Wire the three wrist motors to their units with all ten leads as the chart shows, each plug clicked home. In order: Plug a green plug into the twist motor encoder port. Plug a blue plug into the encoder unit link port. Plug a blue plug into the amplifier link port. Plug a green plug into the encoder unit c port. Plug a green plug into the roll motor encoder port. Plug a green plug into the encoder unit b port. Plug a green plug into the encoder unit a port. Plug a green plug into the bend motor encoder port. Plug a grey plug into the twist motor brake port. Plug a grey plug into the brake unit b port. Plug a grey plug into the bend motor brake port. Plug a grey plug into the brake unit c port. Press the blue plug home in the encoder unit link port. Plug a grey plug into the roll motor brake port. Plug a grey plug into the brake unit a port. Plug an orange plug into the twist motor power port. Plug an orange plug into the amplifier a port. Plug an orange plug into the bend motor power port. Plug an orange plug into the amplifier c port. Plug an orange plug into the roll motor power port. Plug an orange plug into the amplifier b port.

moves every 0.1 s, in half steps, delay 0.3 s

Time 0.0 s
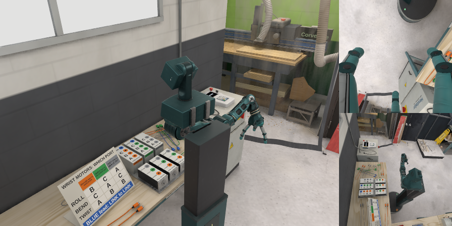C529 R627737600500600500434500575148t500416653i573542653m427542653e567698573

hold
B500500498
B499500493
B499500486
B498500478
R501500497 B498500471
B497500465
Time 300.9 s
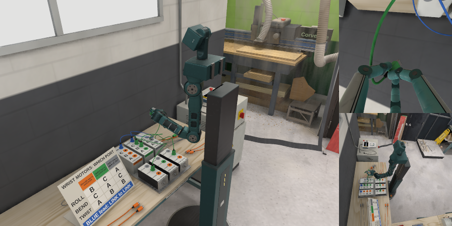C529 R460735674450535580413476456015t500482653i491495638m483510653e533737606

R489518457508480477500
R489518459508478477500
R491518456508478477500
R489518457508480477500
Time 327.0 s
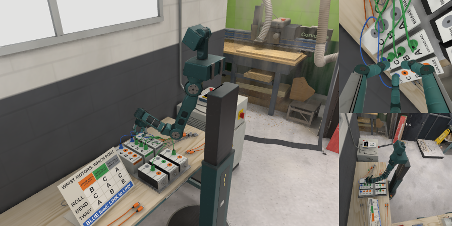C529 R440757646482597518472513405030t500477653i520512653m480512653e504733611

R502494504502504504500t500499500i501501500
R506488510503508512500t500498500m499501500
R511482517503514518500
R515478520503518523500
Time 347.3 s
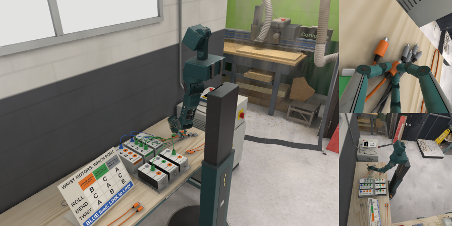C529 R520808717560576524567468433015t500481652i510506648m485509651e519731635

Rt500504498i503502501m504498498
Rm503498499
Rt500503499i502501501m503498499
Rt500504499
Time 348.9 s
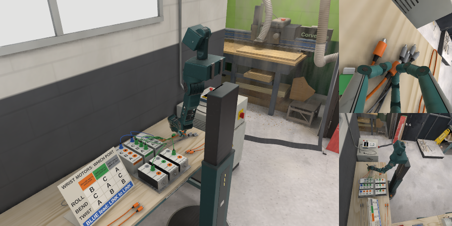C529 R520806717560576524567468433014t500482652i509505648m485509652e520732634

R496472502t500506497
R490476506500496500500i501501501
R480480515500486500500m506496497
R472482522500476500500
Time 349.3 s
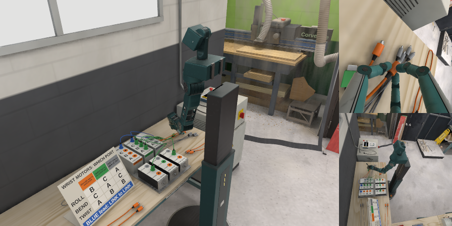C529 R519800717560576524567468433014t500482652i509505649m485509652e520732632

R470484526500474500500t500506498m507496497
R470484528500474500500i499500500
R470486528500474500500
R468486526501474502500
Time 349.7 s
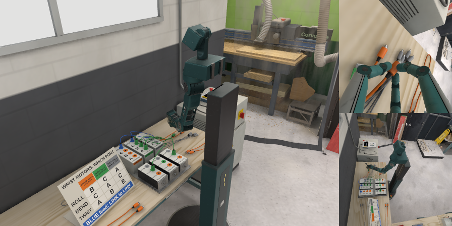C529 R516795720557576529573468439015t500482652i510506650m484509652e520732632

R467486525501474502500
R468490522500474500500t500505498i501501500m505497498
R469502519500474500500t500504498
R468512518500474500500
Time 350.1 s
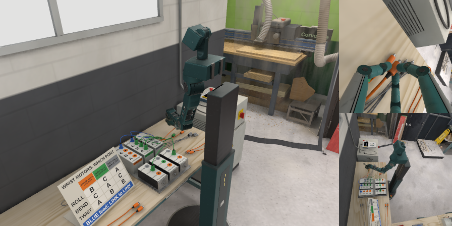C529 R509792726551576540583468454015t500481652i510506650m484509652e519731634

R468516518500474500500i501501500m505497498
R468516518500474500500t500505498i500500499m506497497
R468514516501474502500i499499499m507496496
R468514516499474503500t500506497i498499499m508496496
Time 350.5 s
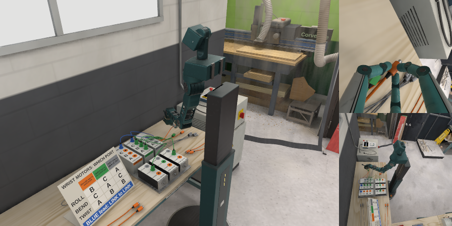C529 R502792730543576549590468471016t500481652i511506650m484509652e518730637

R466516516498474501500t500507497i497498499m508495496
R472518516500480500500t500508497m509495496
R482522510
R492526506
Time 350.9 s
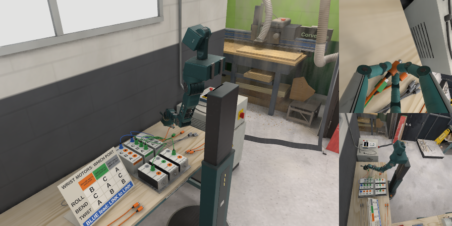C529 R494796734532576556594468489016t500481652i510506649m485509651e516729640

R495528504i499500500
R496528506t500507497i501500500m508496496
R494526507t500506497i501501501m507496497
R495520504i502501501m506496497
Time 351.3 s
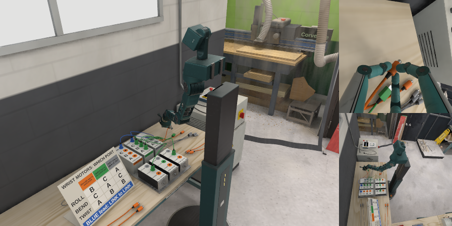C529 R490800736527576559595468497014t500481652i509505649m485509652e514726645

hold
R500502500t500505498
Rt500506498i499500500
Ri499499499m507496496
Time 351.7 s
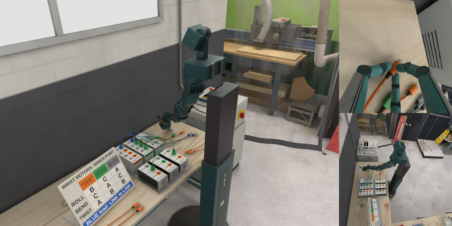C529 R489806738527576559595468497015t500481652i510506649m485509652e512722651

R500500500
R500502500
R498504501
hold
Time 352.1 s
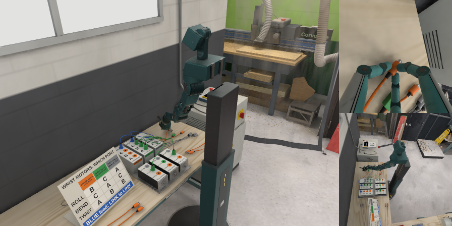C529 R489806738527576559595468497015t500481652i510506649m485509652e512722651

R499504498
hold
R500504500
R500504500500498500500
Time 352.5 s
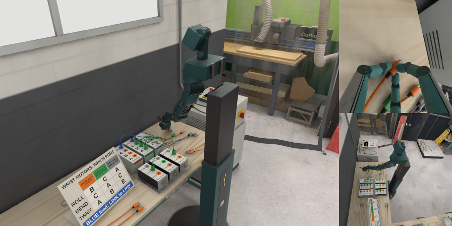C529 R489807738527576559595468497015t500481652i509505649m485509651e511721652

R500504500
R500504500
R500504500
R500504500
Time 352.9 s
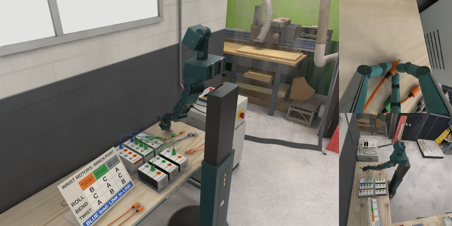C529 R489807738527576559595468497015t500481652i509505649m485509651e511721653

R500504500
hold
hold
hold
